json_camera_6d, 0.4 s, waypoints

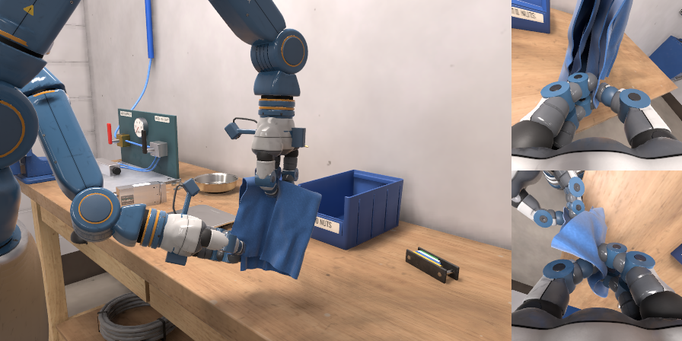R 30 27 706, -3 99 14, 42 -11 90, 0, tips 0 -7 111, 17 9 114, -17 9 114. L -37 124 686, 94 26 24, 29 -21 -93, 0, tips 0 9 112, 15 -8 115, -15 -8 114. Camera 385, 0 -97 -23
{"right": {"position": [0.030, 0.027, 0.706], "rotation": [-0.908, -0.089, 0.410, 0.418, -0.113, 0.901], "gripper": 0.000, "thumb": [0.000, -0.007, 0.111], "index": [0.017, 0.009, 0.114], "middle": [-0.017, 0.009, 0.114]}, "left": {"position": [-0.037, 0.124, 0.686], "rotation": [0.193, -0.944, 0.268, 0.291, -0.206, -0.934], "gripper": 0.000, "thumb": [0.000, 0.009, 0.112], "index": [0.015, -0.008, 0.115], "middle": [-0.015, -0.008, 0.114]}}

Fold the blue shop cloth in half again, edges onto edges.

{"right": {"position": [0.025, 0.054, 0.715], "rotation": [-0.988, -0.026, 0.155, 0.157, -0.112, 0.981], "gripper": 0.000, "thumb": [0.000, -0.002, 0.107], "index": [0.015, 0.003, 0.110], "middle": [-0.015, 0.003, 0.110]}, "left": {"position": [-0.033, 0.148, 0.672], "rotation": [0.229, -0.846, 0.481, 0.324, -0.400, -0.858], "gripper": 0.000, "thumb": [0.000, 0.007, 0.112], "index": [0.015, -0.007, 0.114], "middle": [-0.015, -0.008, 0.114]}}
